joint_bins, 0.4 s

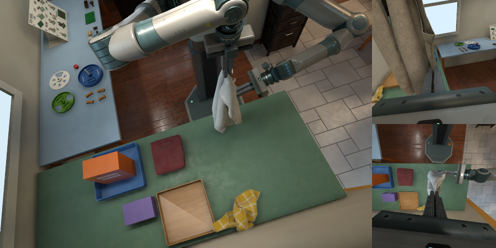R joints 119 23 -82 101 120 -103 -93, 503 -60 650, 0 0 -100, 8 100 0, 3. L joints 61 49 -85 128 96 -21 -34, 439 -22 363, 0 -94 -34, -100 0 0, 4. Torso joints 889. Base. Camera 906 -202 1244, -40 -6 -91, 23 96 -16

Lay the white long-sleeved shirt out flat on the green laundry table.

128 128 128 128 128 128 128 0 128 128 128 128 129 128 127 0 128 128 128 128
